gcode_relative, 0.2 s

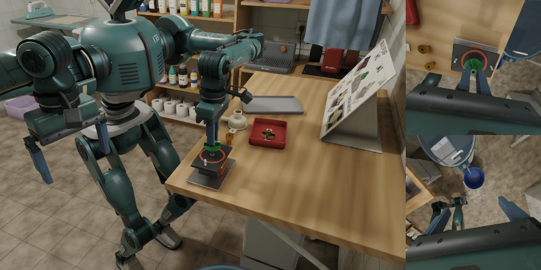R 381 -381 214, 0 0 -100, 0 -100 0, 110. L 439 -36 119, 0 0 -100, 28 -96 0, 14. Base. Camera 857 -560 560, -55 64 -54, 76 65 0

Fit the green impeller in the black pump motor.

T2 G91 G1 X0.4 Y-0.5 Z-1.4 A0.0 B0.0 C0.0 S7.7
